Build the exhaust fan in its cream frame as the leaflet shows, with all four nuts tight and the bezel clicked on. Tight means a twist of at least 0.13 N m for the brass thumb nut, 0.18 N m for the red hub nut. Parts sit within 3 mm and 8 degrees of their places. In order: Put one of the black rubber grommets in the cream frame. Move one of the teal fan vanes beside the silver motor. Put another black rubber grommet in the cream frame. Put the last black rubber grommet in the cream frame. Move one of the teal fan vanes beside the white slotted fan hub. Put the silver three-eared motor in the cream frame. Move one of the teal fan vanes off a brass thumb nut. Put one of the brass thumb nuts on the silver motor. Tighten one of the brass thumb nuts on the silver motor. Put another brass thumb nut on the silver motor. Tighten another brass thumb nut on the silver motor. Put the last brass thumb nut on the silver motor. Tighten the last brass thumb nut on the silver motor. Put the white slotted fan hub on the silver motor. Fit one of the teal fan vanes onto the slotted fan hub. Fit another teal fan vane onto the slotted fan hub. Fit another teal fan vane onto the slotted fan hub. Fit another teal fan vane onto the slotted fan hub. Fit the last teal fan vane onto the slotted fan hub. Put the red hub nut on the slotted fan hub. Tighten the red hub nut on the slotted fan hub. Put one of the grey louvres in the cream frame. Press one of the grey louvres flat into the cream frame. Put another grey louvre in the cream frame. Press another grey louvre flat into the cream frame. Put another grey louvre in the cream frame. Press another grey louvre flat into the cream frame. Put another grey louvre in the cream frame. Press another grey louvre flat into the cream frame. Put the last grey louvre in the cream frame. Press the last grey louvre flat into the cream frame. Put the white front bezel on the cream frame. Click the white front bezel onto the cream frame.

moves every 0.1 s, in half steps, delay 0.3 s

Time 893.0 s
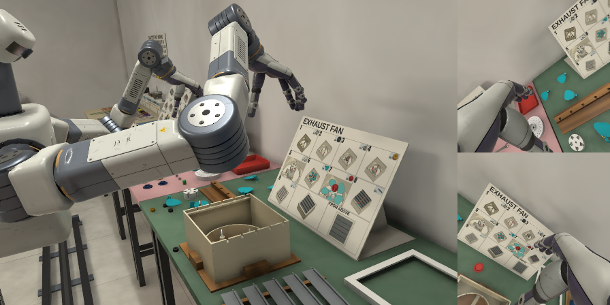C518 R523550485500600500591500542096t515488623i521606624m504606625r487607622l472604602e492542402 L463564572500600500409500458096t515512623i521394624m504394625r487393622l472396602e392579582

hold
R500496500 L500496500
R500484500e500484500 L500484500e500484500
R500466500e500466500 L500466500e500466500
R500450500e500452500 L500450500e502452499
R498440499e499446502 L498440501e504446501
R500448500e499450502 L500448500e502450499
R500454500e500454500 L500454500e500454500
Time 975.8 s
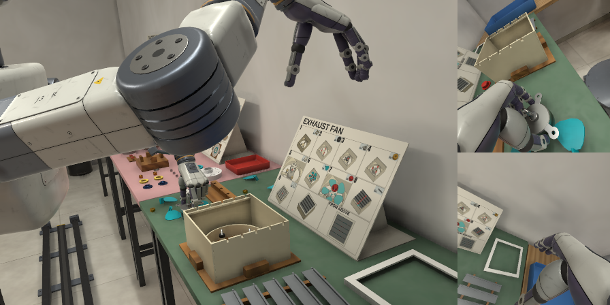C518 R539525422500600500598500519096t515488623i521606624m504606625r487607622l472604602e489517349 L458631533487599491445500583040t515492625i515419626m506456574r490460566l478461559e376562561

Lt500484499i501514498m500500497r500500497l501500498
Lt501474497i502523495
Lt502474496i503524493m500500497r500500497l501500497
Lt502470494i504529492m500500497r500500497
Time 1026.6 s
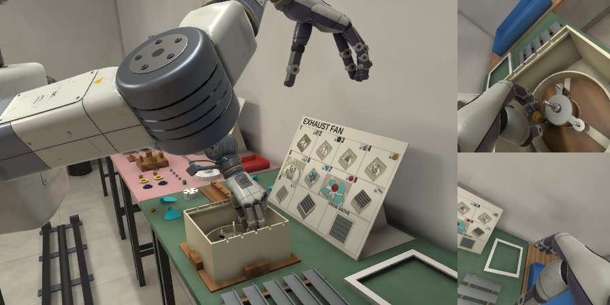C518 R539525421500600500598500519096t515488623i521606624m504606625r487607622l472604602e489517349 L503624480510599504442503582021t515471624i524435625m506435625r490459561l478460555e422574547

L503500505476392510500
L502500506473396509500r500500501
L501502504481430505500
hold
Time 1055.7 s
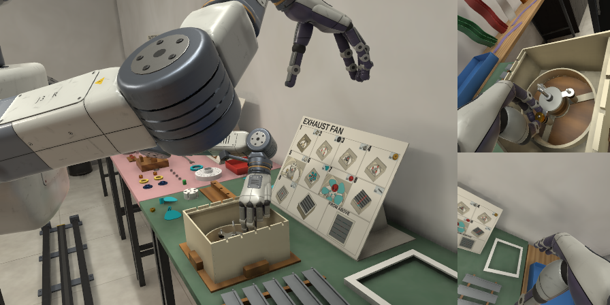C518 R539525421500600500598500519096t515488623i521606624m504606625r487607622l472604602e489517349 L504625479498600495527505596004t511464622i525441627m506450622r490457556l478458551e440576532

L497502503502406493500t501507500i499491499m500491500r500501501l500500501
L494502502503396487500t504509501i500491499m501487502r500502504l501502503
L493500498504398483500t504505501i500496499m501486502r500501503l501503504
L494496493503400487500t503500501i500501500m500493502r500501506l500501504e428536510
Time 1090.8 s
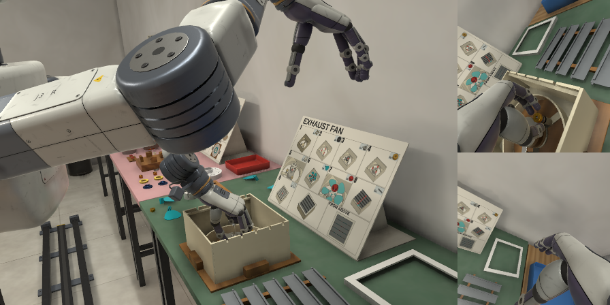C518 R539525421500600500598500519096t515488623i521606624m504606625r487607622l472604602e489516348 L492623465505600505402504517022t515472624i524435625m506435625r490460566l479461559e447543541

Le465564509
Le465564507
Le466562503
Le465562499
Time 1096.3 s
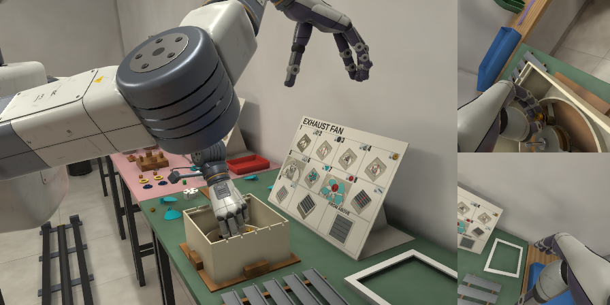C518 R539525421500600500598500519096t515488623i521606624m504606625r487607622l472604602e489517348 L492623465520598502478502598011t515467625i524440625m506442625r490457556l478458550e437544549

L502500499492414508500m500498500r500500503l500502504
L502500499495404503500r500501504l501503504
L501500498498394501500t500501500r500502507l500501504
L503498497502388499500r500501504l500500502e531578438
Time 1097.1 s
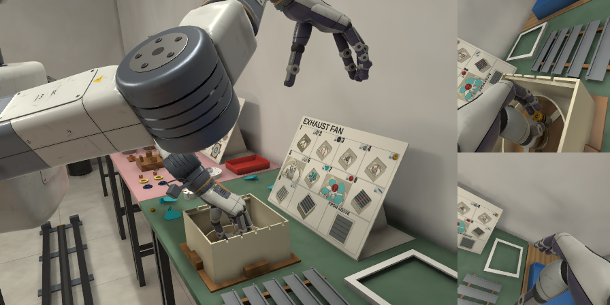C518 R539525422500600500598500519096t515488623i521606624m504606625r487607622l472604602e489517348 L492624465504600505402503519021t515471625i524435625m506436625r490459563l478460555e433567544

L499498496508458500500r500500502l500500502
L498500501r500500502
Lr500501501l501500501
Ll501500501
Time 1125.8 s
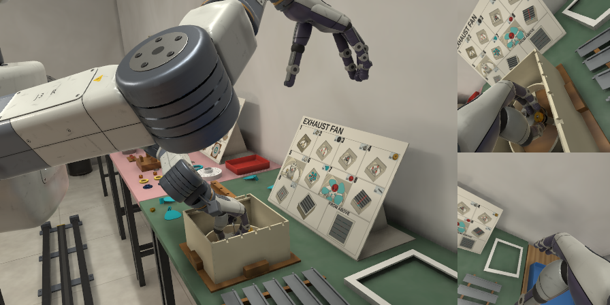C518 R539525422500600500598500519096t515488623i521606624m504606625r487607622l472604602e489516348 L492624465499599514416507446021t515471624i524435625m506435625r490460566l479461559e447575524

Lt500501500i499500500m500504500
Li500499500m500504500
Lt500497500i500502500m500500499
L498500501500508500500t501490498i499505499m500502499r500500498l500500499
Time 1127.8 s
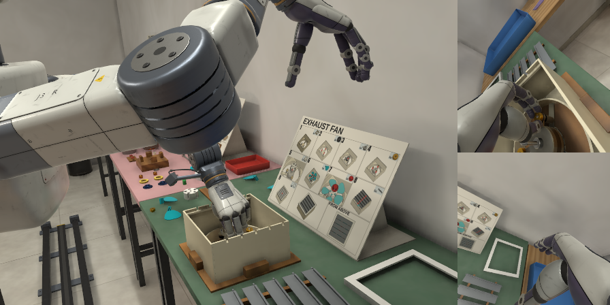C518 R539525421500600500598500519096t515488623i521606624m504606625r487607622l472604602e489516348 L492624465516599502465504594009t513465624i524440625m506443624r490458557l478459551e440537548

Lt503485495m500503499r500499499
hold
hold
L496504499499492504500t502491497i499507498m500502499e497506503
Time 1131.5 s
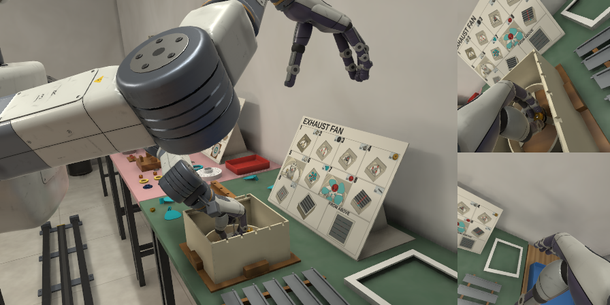C518 R539525421500600500598500519096t515488623i521606624m504606625r487607622l472604602e489517348 L492624465499599514415507448009t515465624i524440626m506443625r490460562l479460556e447575524

L499500502490606503500t501484495i498510497r500499497l500499498e442434594
L499500502494608502500m499506497l500499498
L498500501498608501500
L496500501498606499500r499499499l500499499e483422539
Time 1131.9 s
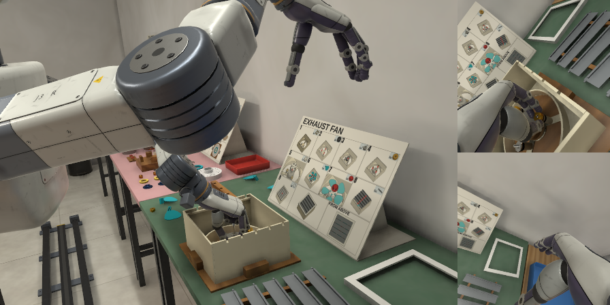C518 R539525422500600500598500519096t515488623i521606624m504606625r487607622l472604602e489517348 L492624465504600507400504497009t516465624i524441626m507443625r491460559l479460553e441567537

L496500499501598496500
L496500499504592493500
L495500497508580490500t501486495r500498499
L496498499507568488500
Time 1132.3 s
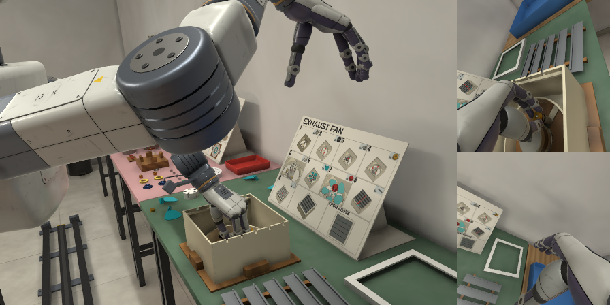C518 R539525422500600500598500519096t515488623i521606624m504606625r487607622l472604602e489517348 L492624465507600503423503563008t515464624i524441626m506442625r490459557l478459551e434554549

L496498499507558486500
L496500501509554485500e519464487
L496500499506538490500
L498500499503520497500
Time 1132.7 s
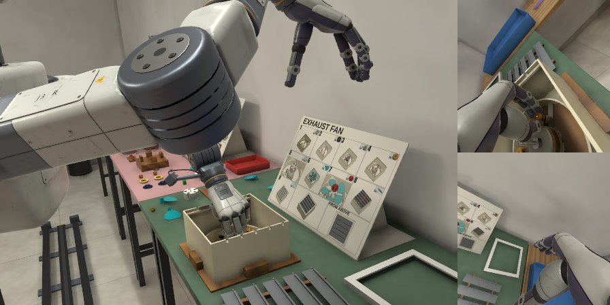C518 R539525422500600500598500519096t515488623i521606624m504606625r487607622l472604602e489517348 L492624465516599502464504593008t514464624i524441626m506442625r490457556l478458551e440538548

L498500501
hold
hold
L498498501499490502500t502491497i499506498m500504498
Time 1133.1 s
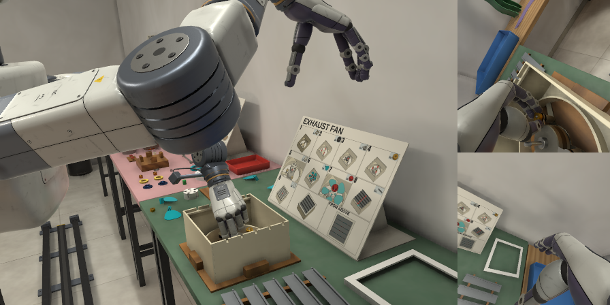C518 R539525422500600500598500519096t515488623i521606624m504606625r487607622l472604602e489517348 L492624465522598501486502599008t514465624i524441626m506442625r490457556l478458551e442534546

L498498501497480505500t500498500i500501500m500501500e495502503
L498500499496464507500t500502500i500498500m500498500
L500500500493450512500t500504500i500496500m500496500
L500500500491442515500t501506499i500492499m500494499r500501501l500501501
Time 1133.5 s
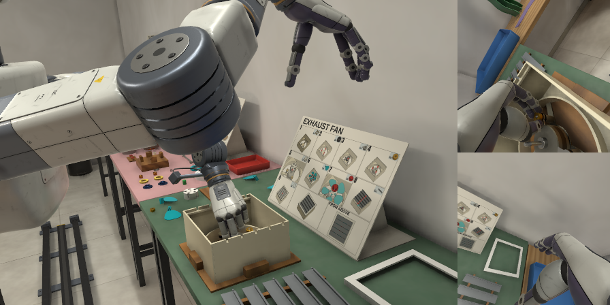C518 R539525421500600500598500519096t515488623i521606624m504606625r487607622l472604602e489517348 L492624465520598501482502598009t514465624i524441626m506442625r490457556l478458551e442534546

L502500501491436515500t501506500m500494500r500501502l500500503
L502500501492426510500t501503500i499497500m501495500r500502506l501502505
L504500501493414506500m501499500r500501504l500501503
L504500499497404503500r500503504l501502504
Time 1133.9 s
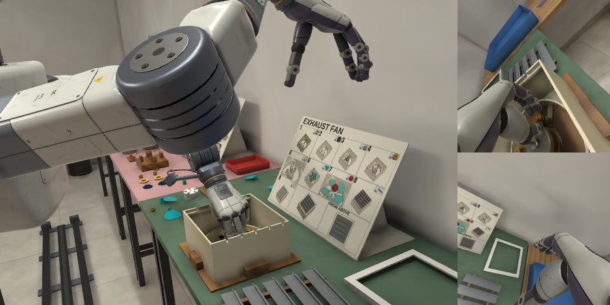C518 R539525421500600500598500519096t515488623i521606624m504606625r487607622l472604602e489517348 L492624465511599502451504587019t514470624i524436626m505437625r490458556l478459552e439539549

L503498497500394500500t500499500r500502503e512578466
L503498497503388497500r500501503l501501503
L503498495505384497500
L503500495510386497500r500500502e563568401
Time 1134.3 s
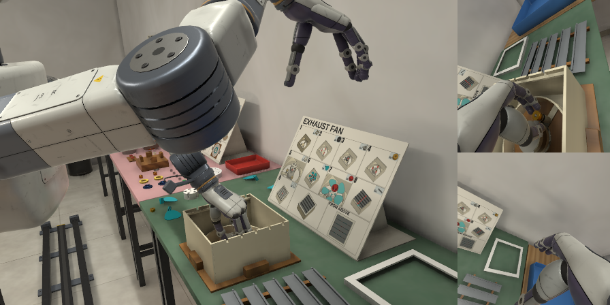C518 R539525422500600500598500519096t515488623i521606624m504606625r487607622l472604602e489517348 L492624465505600503411503546023t515472624i523434626m506434625r490460562l478461557e433555549

L503500495514386496500r500499502l500500501
L501498496514416498500
L499498496510458499500
Li500501499
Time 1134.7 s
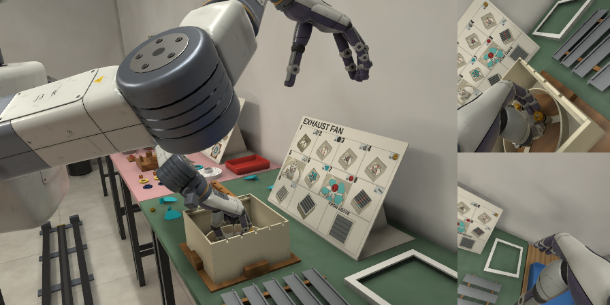C518 R539525422500600500598500519096t515488623i521606624m504606625r487607622l472604602e489517348 L492624465501600509404504471022t515471624i523434626m506434625r490461565l479461559e441569536

hold
hold
Lt500495500i500504500m500504500
hold
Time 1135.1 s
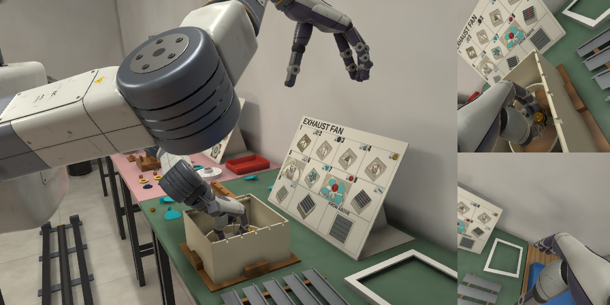C518 R539525421500600500598500519096t515488623i521606624m504606625r487607622l472604602e489517348 L492624465499599514416507446022t515471624i523435625m506434625r490460566l479461560e447575524

Lm500504500
Lt500496500i500504500m500504500
Lt500501500i500502500m500504500
Lt500501500i500499500m500504500
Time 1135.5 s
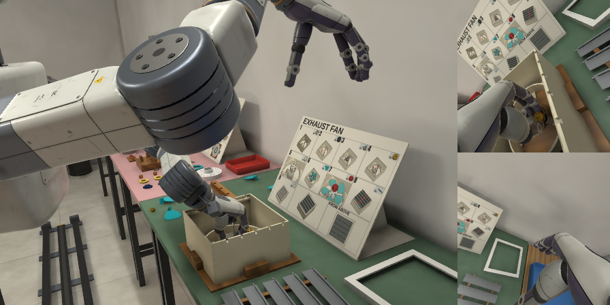C518 R539525421500600500598500519096t515488623i521606624m504606625r487607622l472604602e489517348 L492624465499599515416507446015t515468624i523438625m506438625r490460566l479461560e447575524

L500502500498506501500m500505500
L498502501496526501500t500497500i500502500m500501500
L498500501492552500500t501492498i500505499m500502499r500500499l500499499e476468558
L498500501490578501500t501490497i499506499m499503498r500500497l501500497
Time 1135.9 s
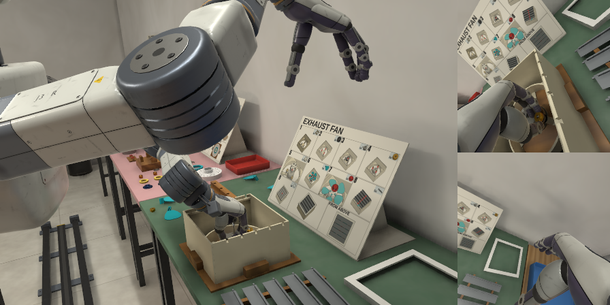C518 R539525422500600500598500519096t515488623i521606624m504606625r487607622l472604602e489517348 L492624465499599515416507446014t515468625i524439625m507442625r490460566l479461560e447575524

L499500502488596503500t501490497i499506498
L499500502490606503500t501490497m500504498r500500497l501500497e443434591
L498498501494608502500t501489497i499507498r500500497l501500497
L496500501496608501500t501488496i499508497m500505498r500500497e467424556
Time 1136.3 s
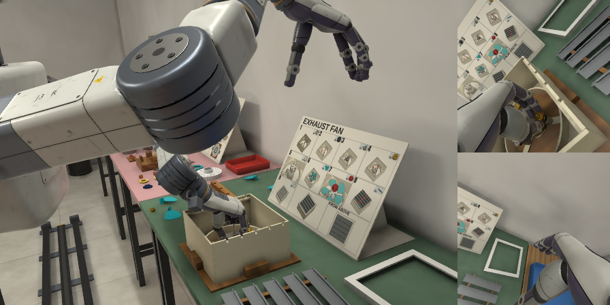C518 R539525422500600500598500519096t515488623i521606624m504606625r487607622l472604602e489517348 L492624465503599510402505481010t515466624i524439626m506443625r490460564l479461558e443570533

L496500499498606499500t501486496i499509497r500500497l500500498
L496498499501596496500m500506497r500500497l500500498
L495498497504588493500i498509497e529414499
L495498497508578490500t500488496m500507497r500499498l500499498
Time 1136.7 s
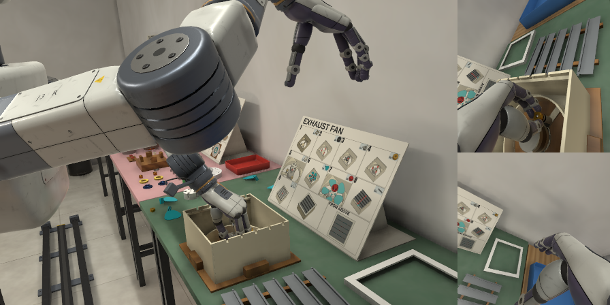C518 R539525422500600500598500519096t515488623i521606624m504606625r487607622l472604602e489517348 L492624465505600505410503543009t515465624i524439626m506442625r490460561l480461555e434557548

L495498497507564488500
L493500498509556487500e541430473
L494500500509552487500t501487495r499499499l500499499e526460481
L496500499506538490500
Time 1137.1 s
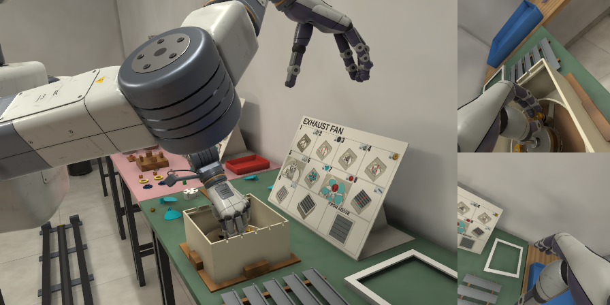C518 R539525422500600500598500519096t515488623i521606624m504606625r487607622l472604602e489517348 L492624465513599502456504590009t515464624i524440625m506442625r491460558l479460552e438541549

L496500499503520497500
Lm500505497r500498499l500499500
hold
hold
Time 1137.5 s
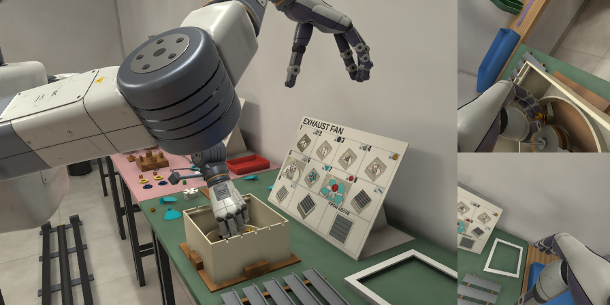C518 R539525421500600500598500519096t515488623i521606624m504606625r487607622l472604602e489517348 L492624465522598501484502599008t515465624i524440625m506443625r490459557l479459551e442533546

L496500499499490502500t500491497i499506498m500503499e496504501
L498500499497480505500t500498500i500501500m500501500r500501500
L498500499496466509500t500501500i500498500m500498500
L498500499493454514500t500503500i500496500m500496500
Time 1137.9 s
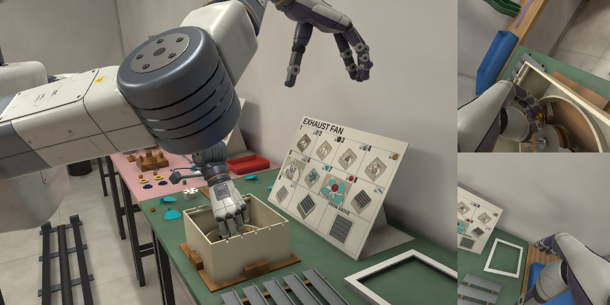C518 R539525421500600500598500519096t515488623i521606624m504606625r487607622l472604602e489517348 L492624465522598501485502599008t516465624i524440625m506443624r490457556l478458551e442533546

L498500499492444517500t500504500i500495500m500495500
L500502500491440515500i500497500m500497500
L502502501493428512500t501502500m500498500
L502502501494416508500
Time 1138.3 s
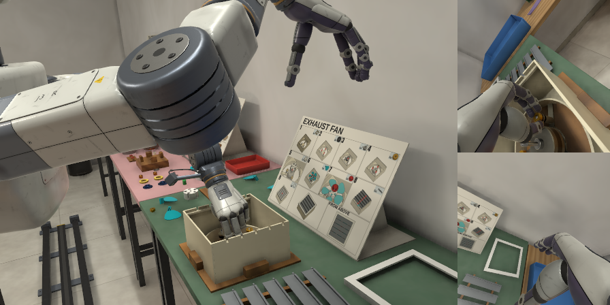C518 R539525421500600500598500519096t515488623i521606624m504606625r487607622l472604602e489517348 L492624465515599502462504593015t515468624i524437625m506440624r490458556l478458551e441535547

L502500501495406503500
L504500499498396501500e505578470
L503498497502388499500m500501500
L503498495506384498500m500499500r500501502l500501502
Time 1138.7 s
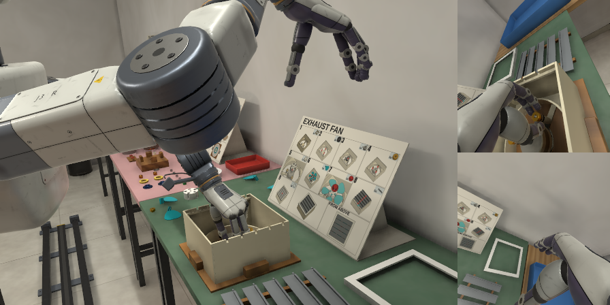C518 R539525422500600500598500519096t515488623i521606624m504606625r487607622l472604602e489517348 L492624465506600503422503563020t516470624i524435625m506436625r490458556l478458551e435550550

L503500495510384497500t499501500l500502503e562572403
L503502495514384496500r500501506l501503504
L501500496514408498500r500501504l501501505
L497500497510450499500m500499501
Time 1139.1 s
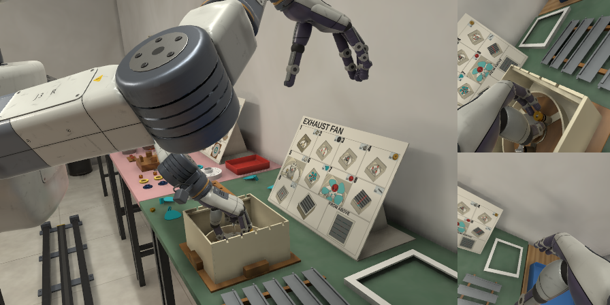C518 R539525422500600500598500519096t515488623i521606624m504606625r487607622l472604602e489516348 L492624465503600507400503494020t516470624i524435625m506436625r490459557l478459552e438565542

L498500499506484500500r500500502l500500503
L498500501r500500502
Lr500500502l500500502
Lt500495500i500505500m500506500r500500503
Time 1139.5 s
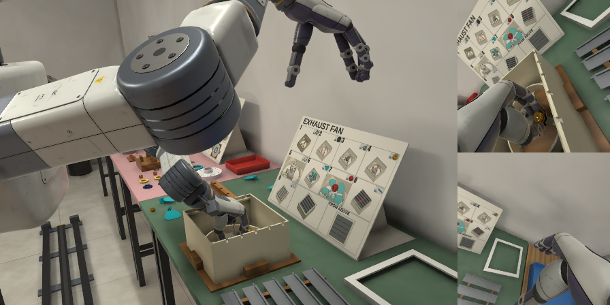C518 R539525421500600500598500519096t515488623i521606624m504606625r487607622l472604602e489517348 L492624465499599514416507446021t515471624i524435625m506435625r490460562l479461557e447575525

hold
Lt500495500i500505500m500506500
L500500500t500496500i500501500m500506500
Lt500501500m500506500
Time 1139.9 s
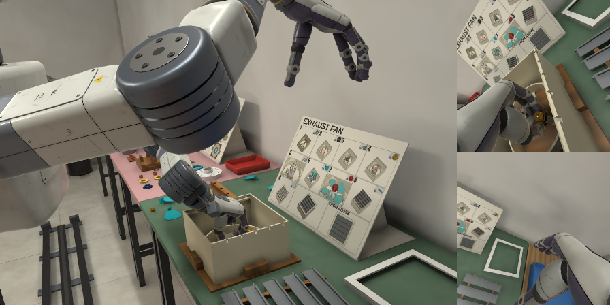C518 R539525422500600500598500519096t515488623i521606624m504606625r487607622l472604602e489517348 L492624465499599515416507446017t515469624i524437626m506438626r490460565l478461559e447575524

Lt500498499i499503499m500501499
L500500500500502500500t501490497i499507498m500503497r500500499l500500499e503492505
L500500500496522501500t502482494i498510497m500506496r500500497l501500497
L500500500494546500500
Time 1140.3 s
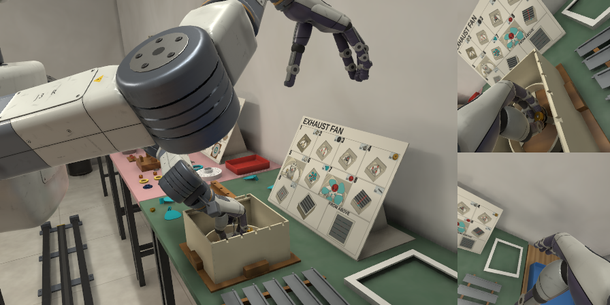C518 R539525422500600500598500519096t515488623i521606624m504606625r487607622l472604602e489517348 L492624465499599515416507446012t515467625i524439626m506443627r490460566l478461560e447575524

L499500502490574501500r500500497
L499500502488592501500i498510497r500500497l501500498e449444592
L499498502490604503500l500500498
L498498501494606502500t502483494i498511496m500505497r500500497l500500498
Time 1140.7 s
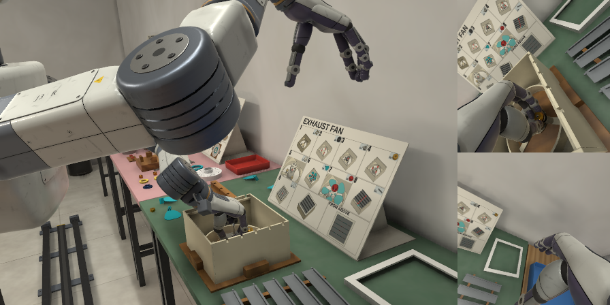C518 R539525421500600500598500519096t515488623i521606624m504606625r487607622l472604602e489517348 L492624465501599512407506463008t514465624i524440626m506444624r490460563l479461557e446572528

L498500499496608501500t503481493i498513495m500506497r500500497l500500498e464428559
L498500499498606501500t503479492i498514495m500507497l500499498
L495498497501600498500r500499498l500499498
L493498496504592493500m499508496l500499498
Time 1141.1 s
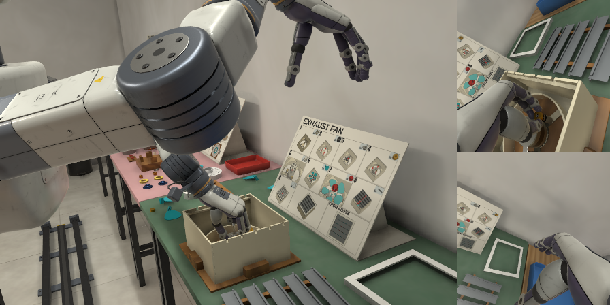C518 R539525422500600500598500519096t515488623i521606624m504606625r487607622l472604602e489517348 L492624465505600505405504531007t515464624i524439626m506444624r491460560l479461555e436561545

L493500496506582490500e536412489
L493500496507570488500t505480492m499509496r499499499l500499499
L493500498509560487500
L493500498511554487500e523464484
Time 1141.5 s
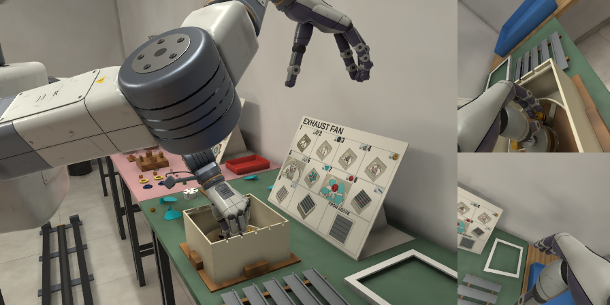C518 R539525422500600500598500519096t515488623i521606624m504606625r487607622l472604602e489517348 L492624465511599502443504582007t513463624i525440626m506444625r491459558l479459552e436546550

L493500498508540492500t506479492m500506497r500499499
L491504498503522497500i496515494m501502499
L494506500t504485494i497512495m500505497r500499499
Lr500499499
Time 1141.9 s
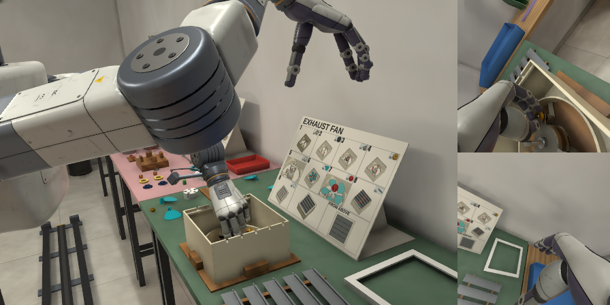C518 R539525421500600500598500519096t515488623i521606624m504606625r487607622l472604602e489517348 L493624465522598502480502598000t512460622i525440626m505449623r490459557l478459551e442533546

Li497513495m500506497
L494506500501496504500t503490496i498509497m500504498
L494506500500490506500t501498499i500502499m500501499e497508503
L494506500498478509500t500501500i500498500m500498500r500501500
